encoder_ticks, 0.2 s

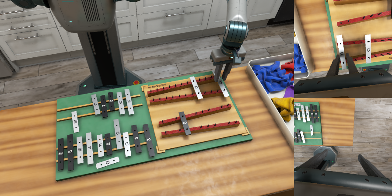R joints -16 135 28 110 132 -80 34, 480 -363 1141, 0 0 -100, 0 -100 0, 128. L joints 88 92 -87 109 90 -90 25, 421 604 884, 0 0 -100, 15 -99 0, 27. Torso joints 627. Base. Camera 1095 259 1727, -57 1 -82, 6 100 -3
1863,3583,2365,3300,3551,1134,2436,128,3044,3097,1054,3288,3073,1025,2334,27,627,0,0,2048

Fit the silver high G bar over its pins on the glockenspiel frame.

1861,3583,2364,3300,3550,1136,2436,128,3051,3035,1075,3301,3081,998,2397,27,629,0,0,2048
